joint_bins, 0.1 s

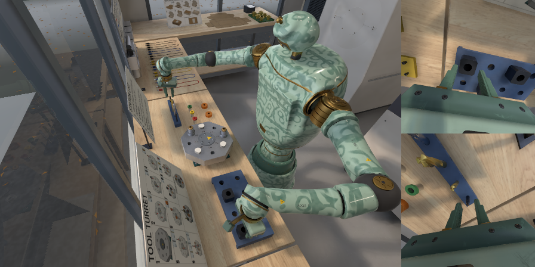R joints 75 49 -55 64 108 -118 -20, 584 -440 880, 1 0 -100, 94 -35 1, 29. L joints 109 73 -107 96 120 -96 52, 478 447 902, 0 0 -100, -1 -100 0, 48. Torso joints 270. Base. Camera 674 628 1621, -18 -66 -73, -96 29 -3

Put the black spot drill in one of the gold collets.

125 127 128 126 124 133 125 67 128 128 128 128 128 128 128 111 128 128 128 128
